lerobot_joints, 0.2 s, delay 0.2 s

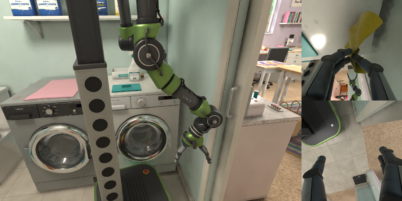R joints 21 -6 57 0 -86 0, 253 -287 731, 7 -3 -100, 94 -34 8, 126, tips 0 -75 146, 12 74 147, -12 74 147. L joints 50 2 91 49 -90 118, 399 422 982, -1 -33 -94, 94 -32 11, 0, tips 0 7 146, 12 -7 148, -12 -7 147. Torso joints 838. Base. Camera -101 -761 1282, 29 87 -41, 95 -33 -2
{"right_j1.pos": 20.6, "right_j2.pos": -6.0, "right_j3.pos": 56.7, "right_j4.pos": -0.5, "right_j5.pos": -86.2, "right_j6.pos": -0.4, "right_grip.pos": 100, "right_thumb_x.pos": 0.0, "right_thumb_y.pos": -74.9, "right_thumb_z.pos": 145.6, "right_index_x.pos": 11.5, "right_index_y.pos": 73.7, "right_index_z.pos": 146.7, "right_middle_x.pos": -11.5, "right_middle_y.pos": 73.7, "right_middle_z.pos": 146.7, "left_j1.pos": 49.6, "left_j2.pos": 1.5, "left_j3.pos": 91.0, "left_j4.pos": 49.1, "left_j5.pos": -89.5, "left_j6.pos": 118.2, "left_grip.pos": 0, "left_thumb_x.pos": 0.0, "left_thumb_y.pos": 7.4, "left_thumb_z.pos": 146.0, "left_index_x.pos": 11.5, "left_index_y.pos": -7.2, "left_index_z.pos": 147.6, "left_middle_x.pos": -11.5, "left_middle_y.pos": -6.5, "left_middle_z.pos": 146.9, "t1.pos": 837.5, "forward.pos": 0.0, "left.pos": 0.0, "turn_left.pos": 0.0}

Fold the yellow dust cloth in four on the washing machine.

{"right_j1.pos": 20.6, "right_j2.pos": -6.0, "right_j3.pos": 56.7, "right_j4.pos": -0.5, "right_j5.pos": -86.2, "right_j6.pos": -0.4, "right_grip.pos": 100, "right_thumb_x.pos": 0.0, "right_thumb_y.pos": -74.8, "right_thumb_z.pos": 145.6, "right_index_x.pos": 11.5, "right_index_y.pos": 73.6, "right_index_z.pos": 146.8, "right_middle_x.pos": -11.5, "right_middle_y.pos": 73.6, "right_middle_z.pos": 146.8, "left_j1.pos": 53.1, "left_j2.pos": -1.0, "left_j3.pos": 91.2, "left_j4.pos": 56.9, "left_j5.pos": -87.7, "left_j6.pos": 110.8, "left_grip.pos": 0, "left_thumb_x.pos": 0.0, "left_thumb_y.pos": -2.4, "left_thumb_z.pos": 141.8, "left_index_x.pos": 11.5, "left_index_y.pos": 1.6, "left_index_z.pos": 143.9, "left_middle_x.pos": -11.5, "left_middle_y.pos": 0.7, "left_middle_z.pos": 143.7, "t1.pos": 837.5, "forward.pos": 0.2, "left.pos": -0.1, "turn_left.pos": 0.0}
